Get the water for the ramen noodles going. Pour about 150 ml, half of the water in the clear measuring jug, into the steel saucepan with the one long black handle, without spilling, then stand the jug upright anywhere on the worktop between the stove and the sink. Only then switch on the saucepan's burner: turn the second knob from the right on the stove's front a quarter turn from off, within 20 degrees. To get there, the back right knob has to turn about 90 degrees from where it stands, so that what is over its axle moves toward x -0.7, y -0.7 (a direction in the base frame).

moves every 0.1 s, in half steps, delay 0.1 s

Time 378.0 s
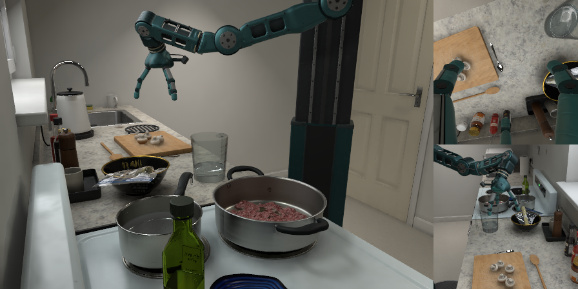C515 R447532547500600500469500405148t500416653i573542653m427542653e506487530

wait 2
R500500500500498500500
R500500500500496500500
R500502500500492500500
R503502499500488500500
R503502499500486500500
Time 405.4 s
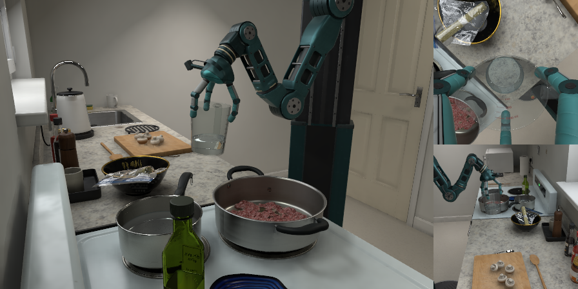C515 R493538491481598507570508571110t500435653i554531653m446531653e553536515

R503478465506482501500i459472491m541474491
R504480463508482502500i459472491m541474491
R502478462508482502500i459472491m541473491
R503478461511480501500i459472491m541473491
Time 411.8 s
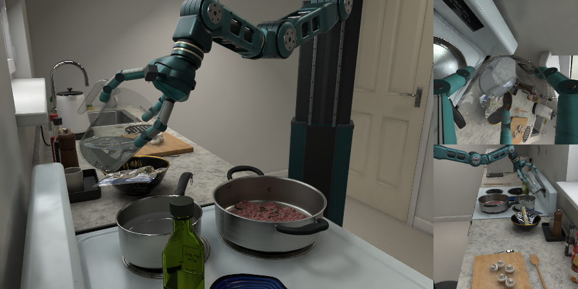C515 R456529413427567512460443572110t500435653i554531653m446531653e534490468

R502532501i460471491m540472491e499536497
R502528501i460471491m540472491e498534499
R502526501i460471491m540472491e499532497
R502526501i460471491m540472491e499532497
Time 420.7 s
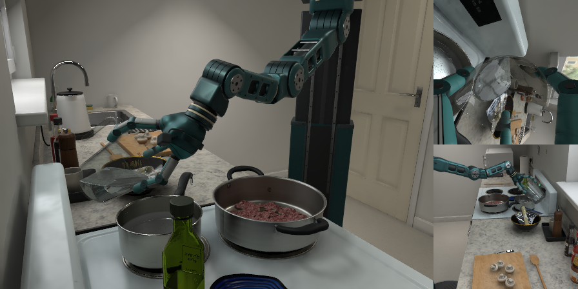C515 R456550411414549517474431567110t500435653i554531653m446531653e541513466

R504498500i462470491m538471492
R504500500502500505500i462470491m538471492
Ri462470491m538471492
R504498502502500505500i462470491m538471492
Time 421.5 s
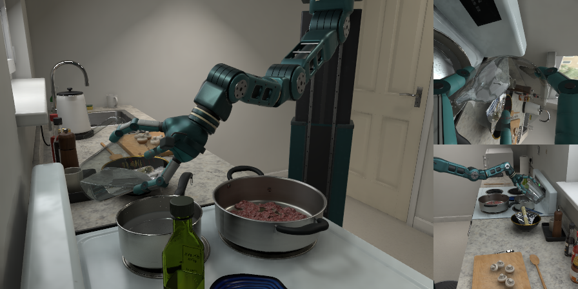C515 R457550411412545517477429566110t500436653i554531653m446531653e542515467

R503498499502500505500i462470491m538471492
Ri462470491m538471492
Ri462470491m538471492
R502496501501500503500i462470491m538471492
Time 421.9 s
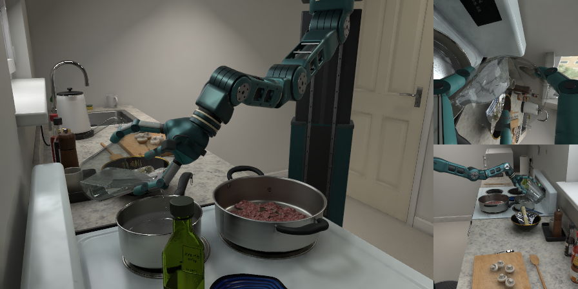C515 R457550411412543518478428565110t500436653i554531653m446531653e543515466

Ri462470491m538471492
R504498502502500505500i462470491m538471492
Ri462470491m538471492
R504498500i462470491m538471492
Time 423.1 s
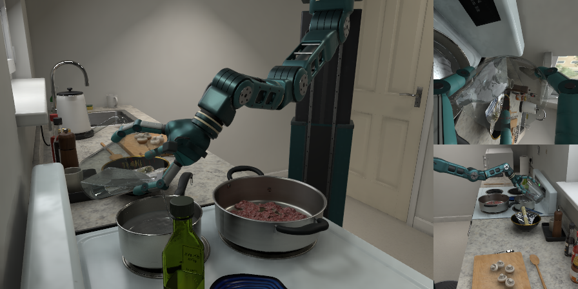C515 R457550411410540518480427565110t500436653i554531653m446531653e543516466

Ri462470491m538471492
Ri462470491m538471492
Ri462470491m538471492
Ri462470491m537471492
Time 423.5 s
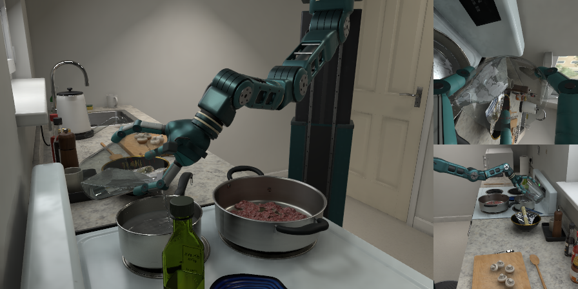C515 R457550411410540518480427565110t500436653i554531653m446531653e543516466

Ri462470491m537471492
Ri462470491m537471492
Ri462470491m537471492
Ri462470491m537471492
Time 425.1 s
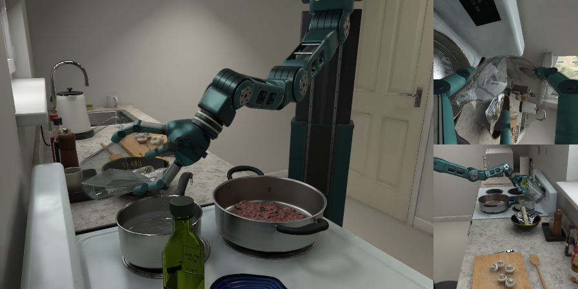C515 R457550411410540518480427565110t500436653i554531653m446531653e543516466

Ri462470491m537471492
Ri462470491m537471492
Ri462470491m537471492
Ri462470491m537471492
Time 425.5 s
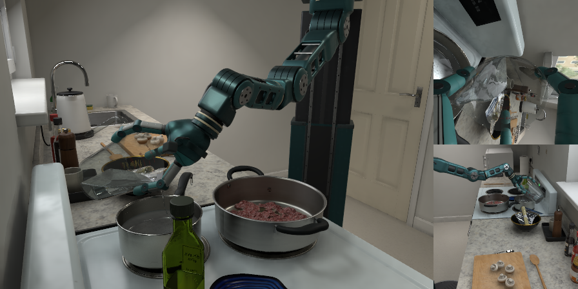C515 R457550411410540518480427565110t500436653i554531653m446531653e543516466

Ri462470491m537471492
Ri462470491m537471492
Ri462470491m537471492
Ri462470491m537471492
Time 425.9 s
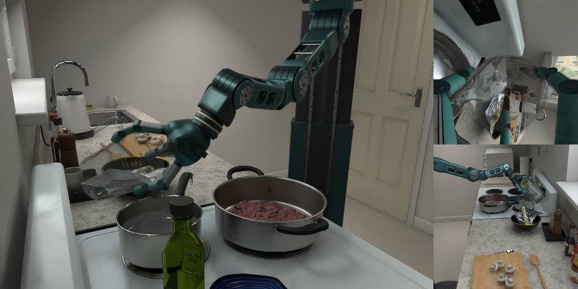C515 R457550411410540518480427565110t500436653i554531653m446531653e543516466

Ri462470491m537471492
Ri462470491m537471492
Ri462470491m537471492
Ri462470491m537471492
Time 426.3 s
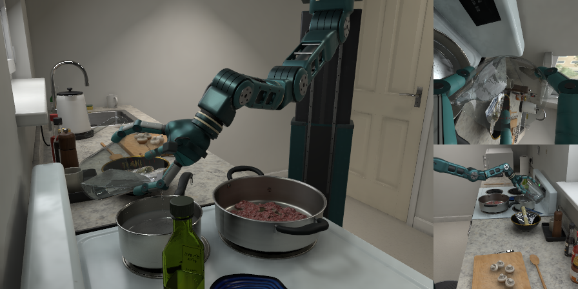C515 R457550411410540518480427565110t500436653i554531653m446531653e543516466

Ri462470491m537471492
Ri462470491m537471492
Ri462470491m537471492
Ri462470491m537471492
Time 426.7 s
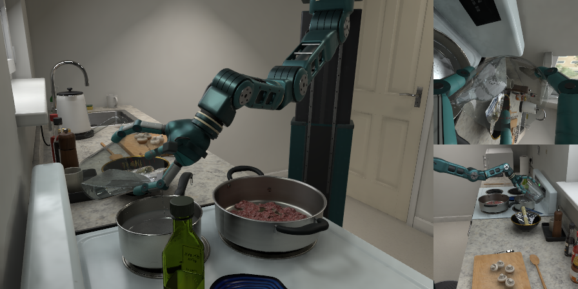C515 R457550411410540518480427565110t500436653i554531653m446531653e543516466

Ri463470491m537471492
Ri463470491m537471492
Ri463470491m537471492
Ri463470491m537471492
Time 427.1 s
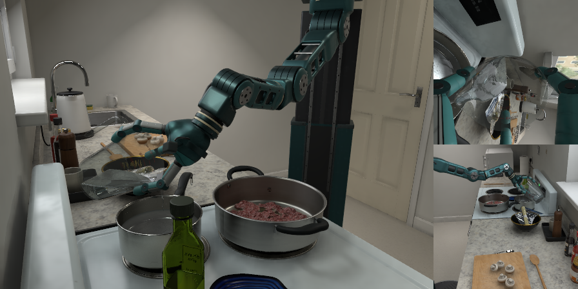C515 R457550411410540518480427565110t500436653i554531653m446531653e543516466

Ri463470491m537471492
Ri463470491m537471492
Ri463470491m537471492
Ri463470491m537471492
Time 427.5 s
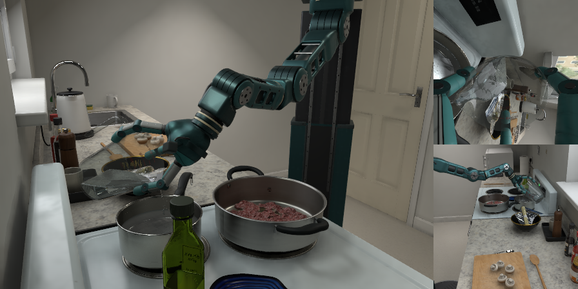C515 R457550411410540518480427565110t500436653i554531653m446531653e543516466

Ri463470491m537471492
Ri463470491m537471492
Ri463470491m537471492
Ri463470491m537471492
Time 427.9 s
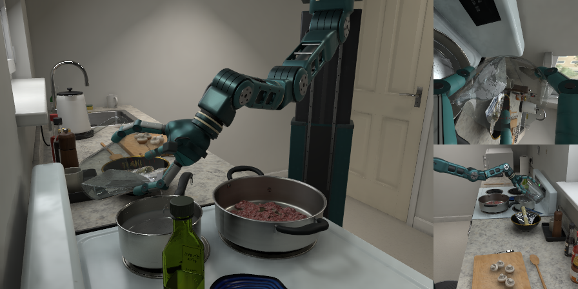C515 R457550411410540518480427565110t500436653i554531653m446531653e543516466

Ri463470491m537471492
Ri463470491m537471492
Ri463470491m537471492
Ri463470491m537471492
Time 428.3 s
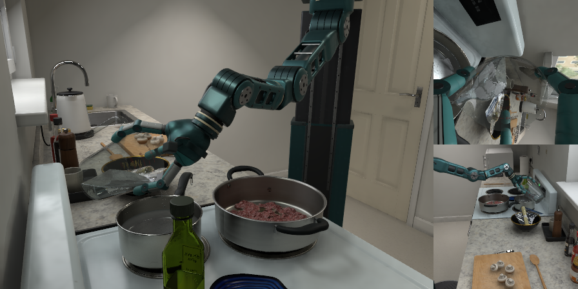C515 R457550411410540518480427565110t500436653i554531653m446531653e543516466

Ri463470491m537471492
Ri463470491m537471492
Ri463470491m537471492
Ri463470491m537471492
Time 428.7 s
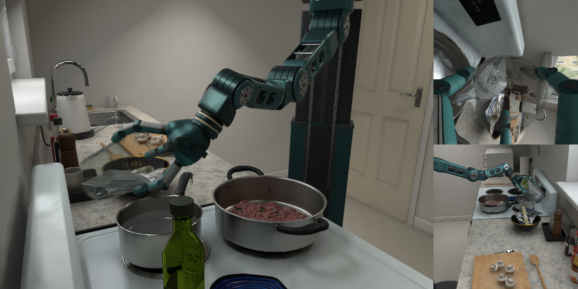C515 R457550411410540518480427565110t500436653i554531653m446531653e543516466

Ri463470491m537471492
Ri463470491m537471492
Ri463470491m537471492
Ri463470491m537471492
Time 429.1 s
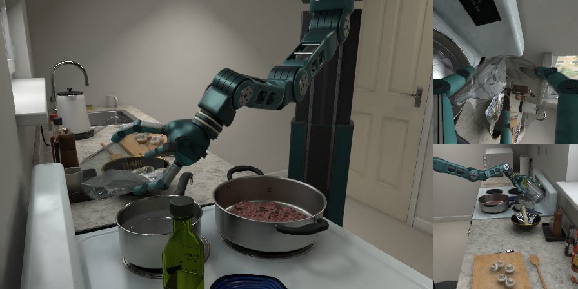C515 R457550411410540518480427565110t500436653i554531653m446531653e543516466

Ri463470491m537471492
Ri463470491m537471492
Ri463470491m537471492
Ri463470491m537471492
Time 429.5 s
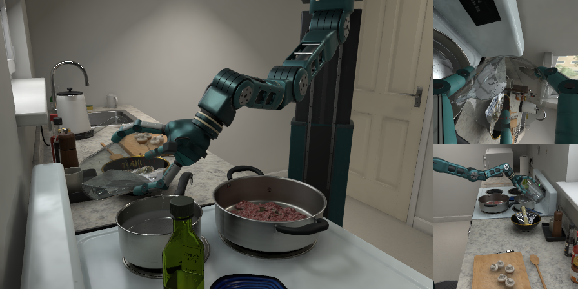C515 R457550411410540518480427565110t500436653i554531653m446531653e543516466

Ri463470491m536471492
Ri463470491m536471492
Ri463470491m536471492
Ri463470491m536471492
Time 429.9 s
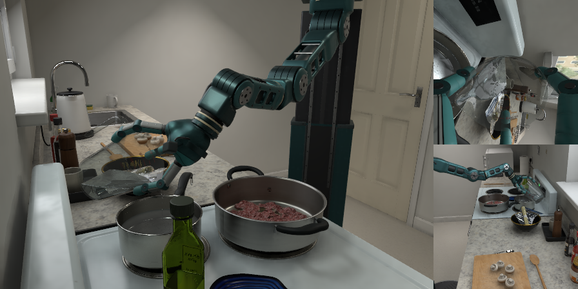C515 R457550411410540518480427565110t500436653i554531653m446531653e543516466

Ri463470491m536471492
Ri463470491m536471492
Ri463470491m536471492
Ri463470491m536471492
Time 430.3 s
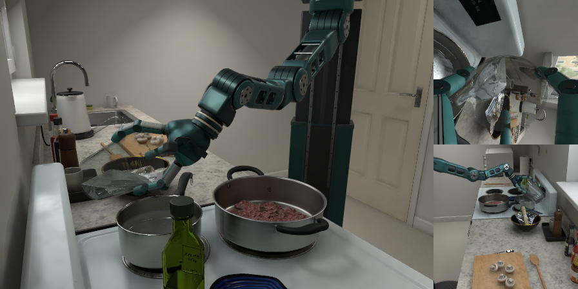C515 R457550411410540518480427565110t500436653i554531653m446531653e543516466

Ri463470491m536471492
Ri463470491m536471492
Ri463470491m536471492
Ri463470491m536471492
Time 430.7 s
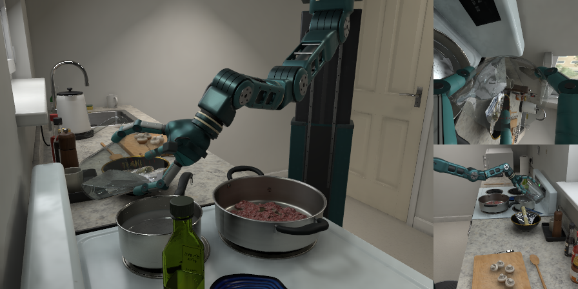C515 R457550411410540518480427565110t500436653i554531653m446531653e543516466

Ri463470491m536471492
Ri463470491m536471492
R503498499501500503500i463470491m536471492
R504498500502500505500i463470491m536471492
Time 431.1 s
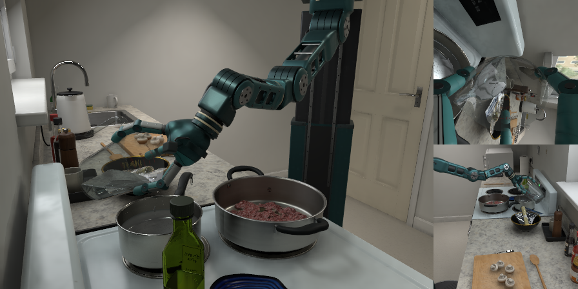C515 R457550411410540518480427565110t500436653i554531653m446531653e543516466

R505498498502500508500i463470491m536471492
R505498498502500508500i463470491m536471492
R504496500502498508500i463470491m536471492
Ri463470491m536471492
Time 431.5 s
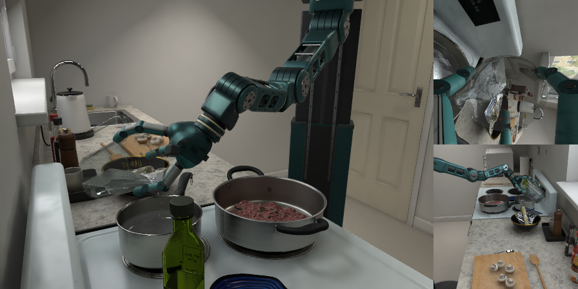C515 R458550411409536519483425564110t500436653i554531653m446531653e545517466

R502498501501500503500i463470491m536471492
Ri463470491m536471492
Ri463470491m536470492
Ri463470491m536470492
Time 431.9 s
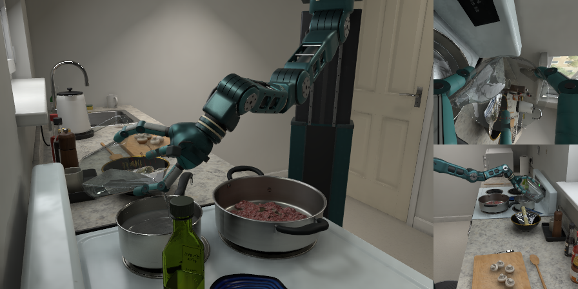C515 R458550411408535519484424563110t500436653i554531653m446531653e545518466

Ri463470491m536470492
Ri463470492m536470492
Ri463470492m536470492
R502498501501500503500i463470491m536470492
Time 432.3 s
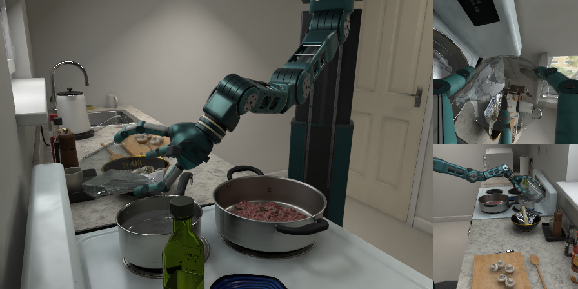C515 R458550411408535519484424563110t500436653i554531653m446531653e545518466

Ri463470491m536470492
R504498500502500505500i463470491m536470492
Ri463470492m536470492
Ri463470492m536470492
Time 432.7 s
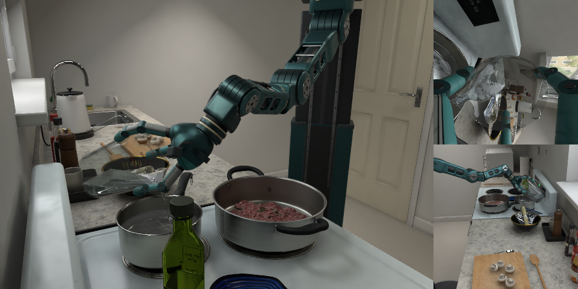C515 R458550411408534519485424563110t500436653i554531653m446531653e545518466

Ri463470491m536470492
Ri463470491m536470492
Ri463470492m536470492
Ri463470492m536470492
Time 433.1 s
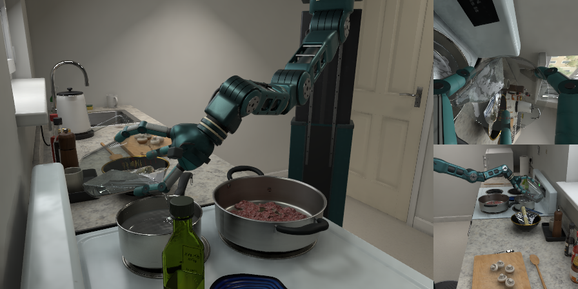C515 R458550411408533519485424563110t500436653i554531653m446531653e546519466

Ri463470492m536470492
R502498501i463470491m536470492
R502498501501500503500i463470491m536470492
R502498501503500504500i464470492m536470492
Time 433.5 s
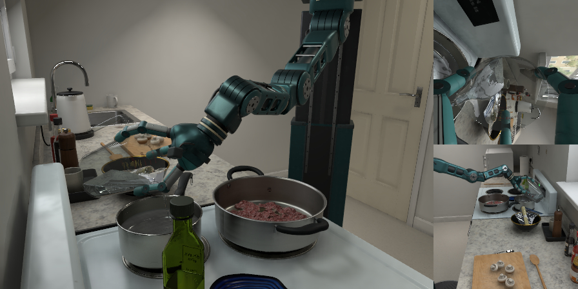C515 R458550411408533519485424563110t500436653i554531653m446531653e546518466

R503498499i464470492m536470492
R503498499501500503500i464470492m536470492
Ri464470492m536470492
R502498501501500503500i464470492m536470492
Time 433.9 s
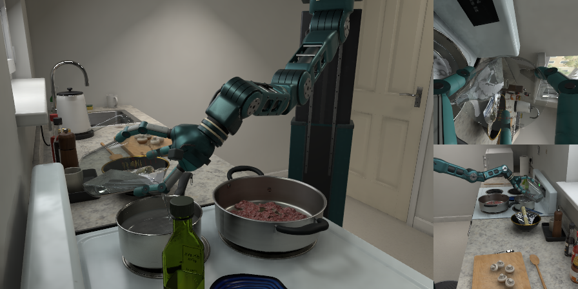C515 R459550411407532519486423562110t500436653i554531653m446531653e546518466

Ri464470492m536470492
Ri464470492m536470492
Ri464470492m536470492
Ri464470492m536470492
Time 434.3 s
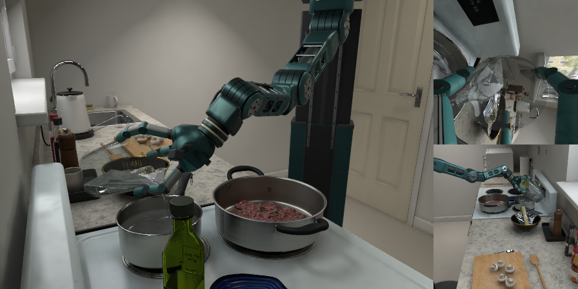C515 R459550411407532519487423562110t500436653i554531653m446531653e546518466

Ri464470492m536470492
Ri464470492m536470492
R498496504497500496500i464470492m536470492
R494496503495500488500i464470492m536470492
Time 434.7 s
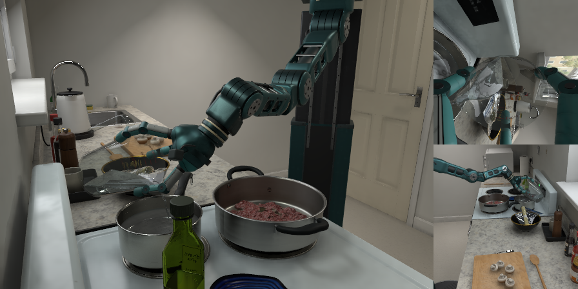C515 R459550411407532519486423562110t500436653i554531653m446531653e546518466

R491494504493500483500i464470492m536470492
R491490504492500480500i464470492m536470492
R491488504492500480500i464470492m536470492
R491486504493500483500i464470492m536470492
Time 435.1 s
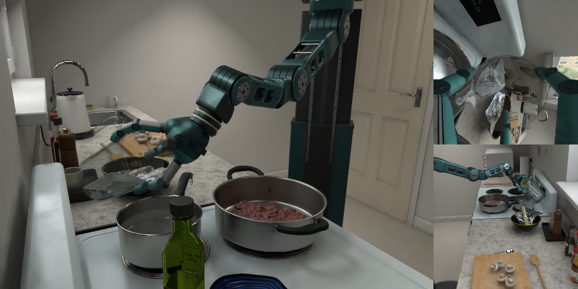C515 R457550411412545517477429566110t500436653i554531653m446531653e543516466

R495488504494500486500i464470492m536470492
R498488504495500488500i464470492m536470492
R501488503498500492500i464470492m536470492
R501490503498500495500i464470492m536470492
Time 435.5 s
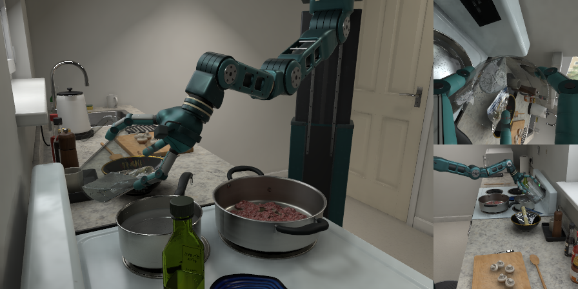C515 R456548412417554515470434569110t500436653i554531653m446531653e539512467

Ri464470492m536470492
Ri464470492m536470492
Ri464470492m536470492
Ri464470492m536470492
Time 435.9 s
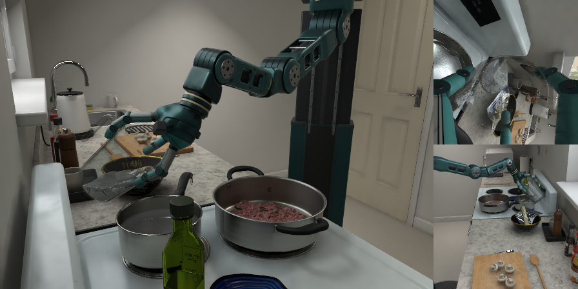C515 R456547412419556515468435569110t500436653i554531653m446531653e538511467

Ri464470492m536470492
Ri464470492m536470492
Ri464470492m536470492
Ri464469492m536470492
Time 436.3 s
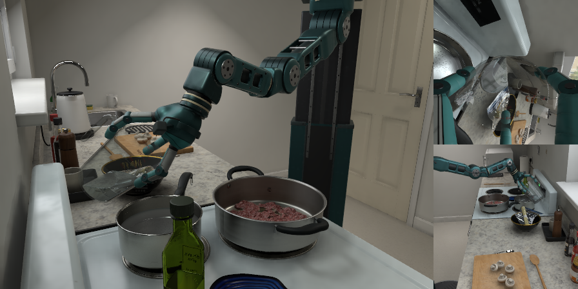C515 R456547412419556515468435569110t500436653i554531653m446531653e538511467

Ri464469492m536470492
Ri464469492m536470492
Ri464469492m535470492
Ri464469492m535470492
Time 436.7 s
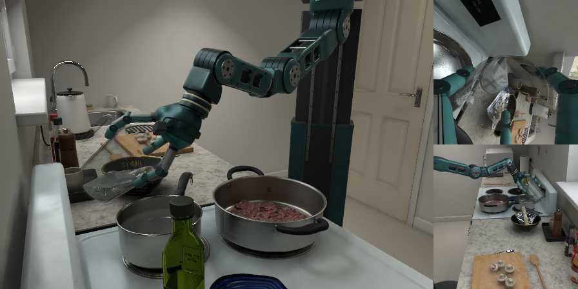C515 R456547412419556515468435569110t500436653i554531653m446531653e538511467

Ri464469492m535470492
Ri464469492m535470493
Ri464469492m535470493
Ri464469492m535470492
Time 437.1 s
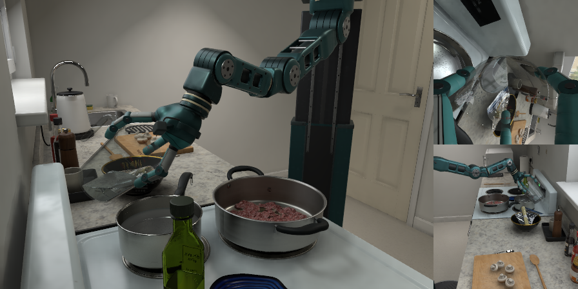C515 R456547412419556515468435569110t500436653i554531653m446531653e538511467

Ri464469492m535470492
Ri464469492m535470492
Ri464469492m535470493
Ri464469492m535470493
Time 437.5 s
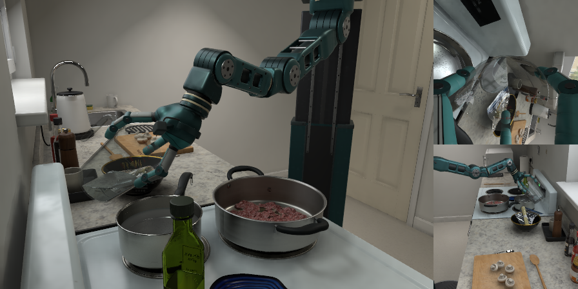C515 R456547412419556515468435569110t500436653i554531653m446531653e538511467

Ri464469492m535470492
Ri464469492m535470492
Ri464469492m535470493
Ri464469492m535470493
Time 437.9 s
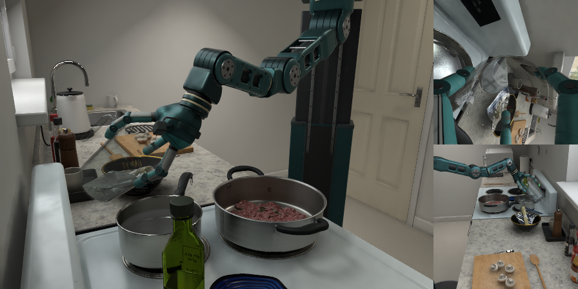C515 R456547412419556515468435569110t500436653i554531653m446531653e538511467

Ri464469492m535470492
Ri464469492m535470492
Ri464469492m535470493
Ri464469492m535470493
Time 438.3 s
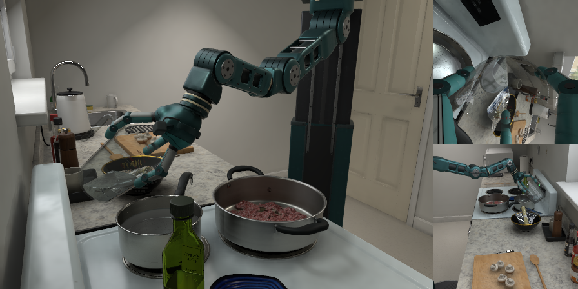C515 R456547412419556515468435569110t500436653i554531653m446531653e538511467

Ri464469492m535470492
Ri464469492m535470492
Ri464469492m535470493
Ri464469492m535470493
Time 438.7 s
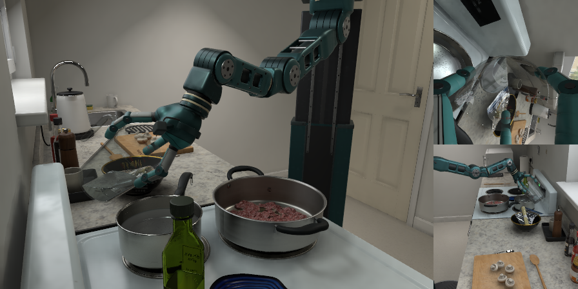C515 R456547412419556515468435569110t500436653i554531653m446531653e538511467

Ri464469492m535470493
Ri464469492m535470492
Ri464469492m535470492
Ri464469492m535470493
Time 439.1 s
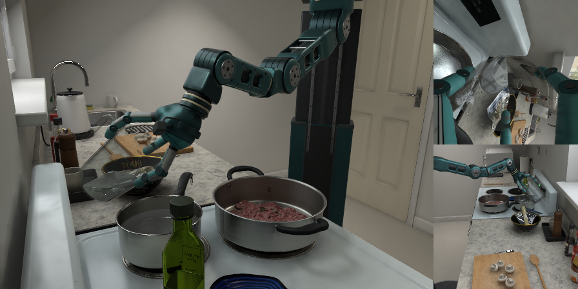C515 R456547412419556515468435569110t500436653i554531653m446531653e538511467

Ri464469492m535470493
Ri464469492m535470493
Ri464469492m535470492
Ri464469492m535470492
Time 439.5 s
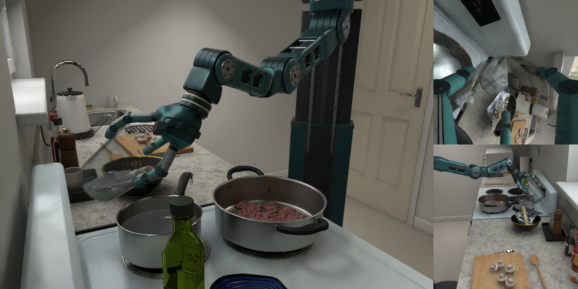C515 R456547412419556515468435569110t500436653i554531653m446531653e538511467

Ri464469492m535470493
Ri464469492m535470493
Ri464469492m535470493
Ri464469492m535470493
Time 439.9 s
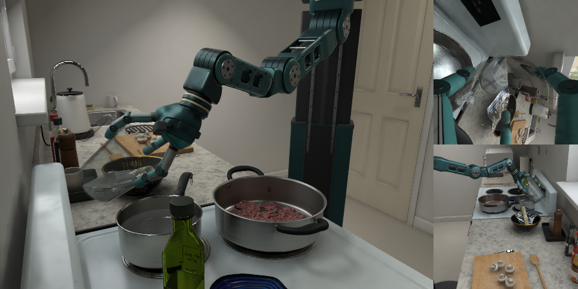C515 R456547412419556515468435569110t500436653i554531653m446531653e538511467

Ri464469492m535470493
Ri464469492m535470493
Ri464469492m535470493
Ri464469492m535470493
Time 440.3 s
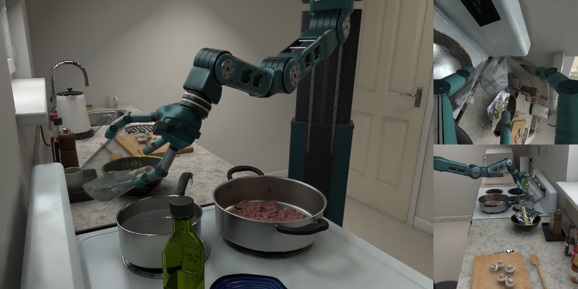C515 R456547412419556515468435569110t500436653i554531653m446531653e538511467

Ri464469492m535470493
Ri464469492m535470493
Ri464469492m535470493
Ri464469492m535470493
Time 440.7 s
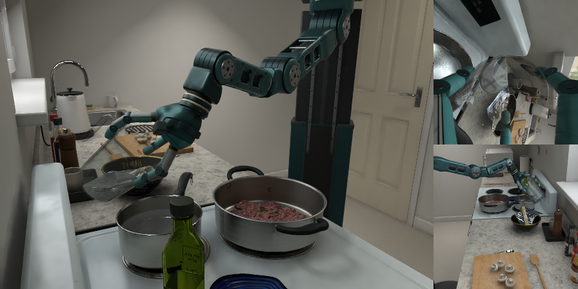C515 R456547412419556515468435569110t500436653i554531653m446531653e538511467

Ri464469492m535470493
Ri464469492m535470493
Ri464469492m535470493
Ri464469492m535470493
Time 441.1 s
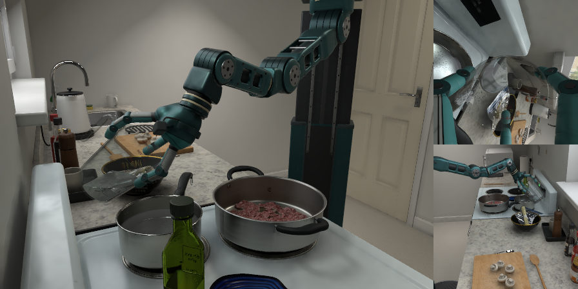C515 R456547412419556515468435569110t500436653i554531653m446531653e538511467

Ri464469492m535470493
Ri464469492m535470493
Rt500530499i465469492m535470493
Ri465469492m535470493
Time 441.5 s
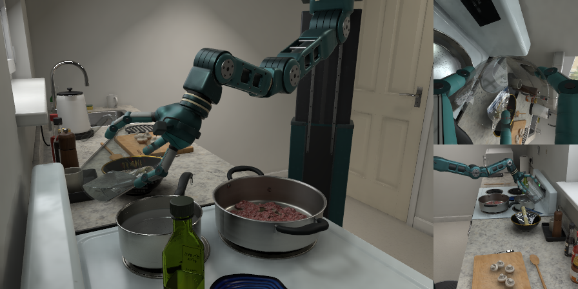C515 R456547412419556515468435569110t500436653i554531653m446531653e538511467

Rt500529499i465469492m535470492
Ri464469492m535470492
Ri465469492m535470492
Ri465469492m535470493
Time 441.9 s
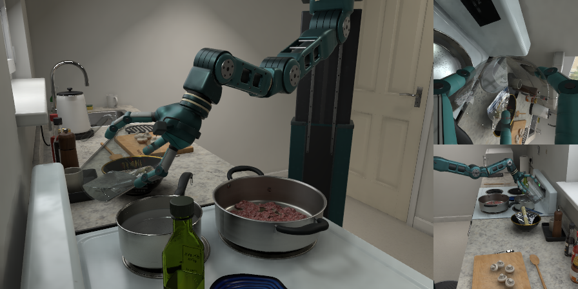C515 R456547412419556515468435569110t500436653i554531653m446531653e538511467

Ri465469492m535470493
Ri465469492m535470493
Ri465469492m535470493
Ri465469492m535470493
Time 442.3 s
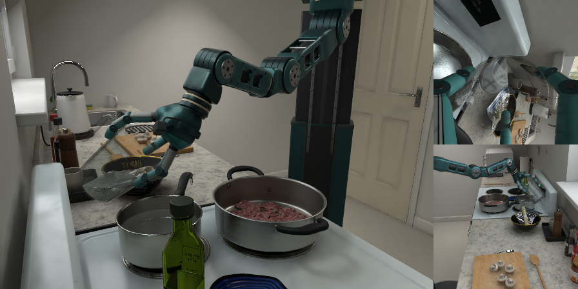C515 R456547412419556515468435569110t500436653i554531653m446531653e538511467

Ri465469492m535470493
Ri465469492m535470493
Ri465469492m535470493
Ri465469492m535470493
